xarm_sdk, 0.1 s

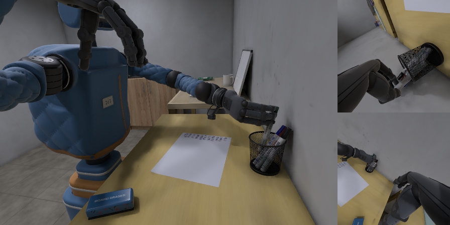R 424 -381 1095, 0 0 -100, 100 0 0, 96, tips 17 -13 122, 29 106 124, 6 107 125, -18 107 121. L 751 -151 899, 98 0 -21, 0 100 0, 8, tips 17 -31 124, 24 -56 124, 6 -54 125, -13 -51 121. Camera 615 -683 1100, -27 91 -32, 96 26 -9
right.set_servo_cartesian([424.1, -381.2, 1095.5, -180.0, 0.0, 90.0])
right.set_gripper_position(850)
right.move_thumb(16.8, -12.6, 122.0)
right.move_index(29.1, 105.9, 123.5)
right.move_middle(5.6, 106.9, 124.6)
right.move_ring(-18.0, 106.8, 121.1)
left.set_servo_cartesian([751.0, -150.7, 898.8, 179.7, 77.9, 179.7])
left.set_gripper_position(71)
left.move_thumb(17.2, -30.9, 124.0)
left.move_index(24.3, -56.4, 124.4)
left.move_middle(5.6, -54.5, 124.5)
left.move_ring(-12.9, -50.5, 120.7)

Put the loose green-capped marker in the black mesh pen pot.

right.set_servo_cartesian([424.1, -381.3, 1095.5, -180.0, 0.0, 90.0])
left.set_servo_cartesian([752.6, -147.7, 887.1, 179.4, 77.8, 179.5])
left.set_gripper_position(0)
left.move_thumb(18.8, -46.9, 119.5)
left.move_index(23.3, -47.4, 120.9)
left.move_middle(5.6, -49.7, 122.3)
left.move_ring(-13.0, -48.5, 119.8)
